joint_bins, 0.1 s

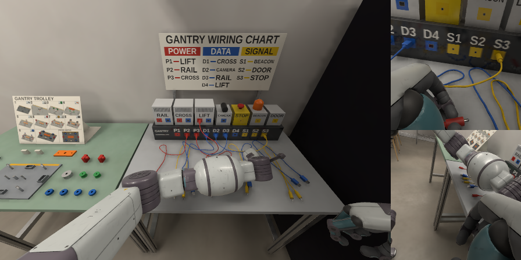R joints 88 114 -85 134 127 -55 -54, 304 -409 146, -23 13 -96, 50 87 0, 12, tips 24 36 133, 26 81 136, 8 54 93. L joints 77 1 -83 87 7 -74 122, 702 -348 0, 22 -56 -80, -93 -37 0, 0, tips 25 -43 133, 27 -70 135, 9 -54 79. Torso joints 479. Base. Head 0 37. Camera 203 0 606, 80 0 -60, 0 -100 0

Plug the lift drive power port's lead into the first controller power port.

128 128 128 128 128 128 128 25 128 128 128 128 128 128 128 128 128 128 128 128 128 128 128 128 0 128 128 128 128 128 128 128 128 128 128 128 128 128 128 128
